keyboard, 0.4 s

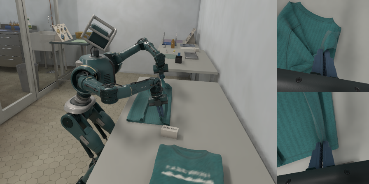R 158 616 1187, 26 96 -4, 95 -26 -14, 4. L 198 523 1650, 18 84 51, 98 -18 -5, 4. Base. Camera 1468, 1 37 93, 100 -3 0

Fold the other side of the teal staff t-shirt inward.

R> a6 f4 k1 l4 x4 L> a25 f22 w5 k6 q8 l4 x4
